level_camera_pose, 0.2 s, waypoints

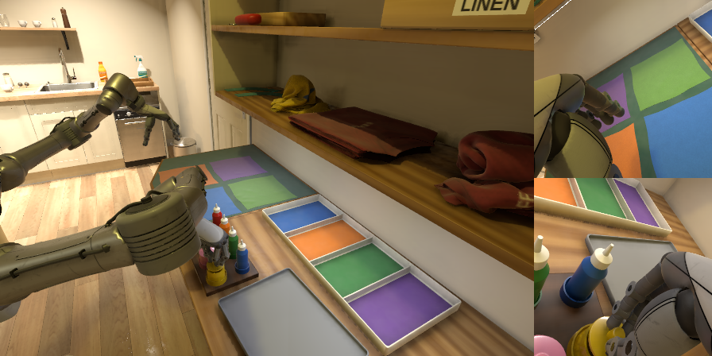R -139 603 646, 0 100 0, 96 0 -28, 7, tips 16 37 134, 26 59 135, 7 59 136, -11 46 60. L -399 396 1069, 0 100 0, -78 0 -63, 104, tips 9 10 133, 25 -112 135, 7 -113 135, -11 -113 131. Base. Camera 699, 1 46 89, 100 -2 0
R465651412500600500596500472007t500500500i500500500m500500500r500500500 L400599517500600500422500437104t500500500i500500500m500500500r500500500 B500500500

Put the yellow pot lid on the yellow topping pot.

R465652412500600500596500472000t498513496i498494498m499492496
